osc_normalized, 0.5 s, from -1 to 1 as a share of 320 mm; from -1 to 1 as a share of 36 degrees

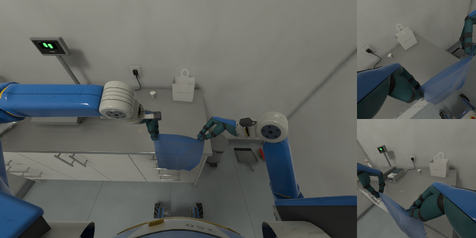R 392 -90 1140, -26 74 -62, 97 19 -18, 0, tips 15 39 125, 20 50 125, 5 47 126. L 397 90 1139, -28 -15 -95, -96 7 28, 0, tips 15 -38 125, 19 -50 125, 5 -47 125. Base. Head 0 48. Camera 131 0 1532, 67 0 -74, 0 -100 0

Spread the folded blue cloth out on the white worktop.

[0.143, -0.002, -0.245, 0.005, -0.056, -0.057, 1.00, 0.000, 0.000, 0.000, 0.000, 0.000, 0.000, 0.000, 0.000, 0.000, 0.146, -0.003, -0.243, -0.003, -0.088, 0.011, 0.99, 0.000, 0.000, 0.000, 0.000, 0.000, 0.000, 0.000, 0.000, 0.000, 0.000, 0.000, 0.000, 0.000, 0.000]
